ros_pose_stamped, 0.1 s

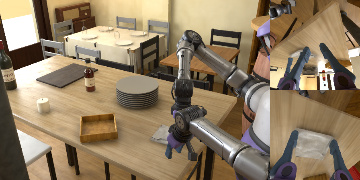R 388 -168 36, 1 0 -100, 67 74 0, 96. L 469 -21 69, 7 -42 -91, 91 40 -11, 30. Camera 738 740 711, -16 -88 -44, -98 19 -3
right_pose: {position: {x: 0.3879, y: -0.1683, z: 0.0355}, orientation: {x: 0.362, y: 0.932, z: 0.000, w: 0.003}}
right_gripper: {position: 0.0961}
left_pose: {position: {x: 0.4693, y: -0.0208, z: 0.0691}, orientation: {x: 0.524, y: 0.824, z: -0.160, w: 0.146}}
left_gripper: {position: 0.0297}

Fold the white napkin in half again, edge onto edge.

right_pose: {position: {x: 0.3855, y: -0.1665, z: 0.0185}, orientation: {x: 0.362, y: 0.932, z: 0.001, w: 0.000}}
right_gripper: {position: 0.0964}
left_pose: {position: {x: 0.4696, y: -0.0209, z: 0.0690}, orientation: {x: 0.524, y: 0.824, z: -0.160, w: 0.146}}
